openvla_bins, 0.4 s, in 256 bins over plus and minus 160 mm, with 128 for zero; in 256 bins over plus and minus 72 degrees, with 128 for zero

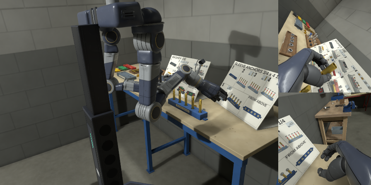R 429 20 1043, 69 50 53, 44 29 -85, 27, tips 15 26 125, 23 67 125, 7 68 126, -10 40 66, -22 39 60. L 233 -98 1360, 87 -17 46, 49 30 -82, 14, tips 16 -31 125, 24 -60 126, 6 -61 125, -10 -43 56, -22 -42 51. Base. Camera 595, -8 -93 -35

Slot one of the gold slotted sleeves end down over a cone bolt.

128 128 128 128 128 128 71 128 128 128 128 128 128 128 128 128 128 128 128 128 128 128 131 142 129 128 126 127 0 128 128 128 128 128 128 128 128 128 128 128 128 128 128 128 128 128 128
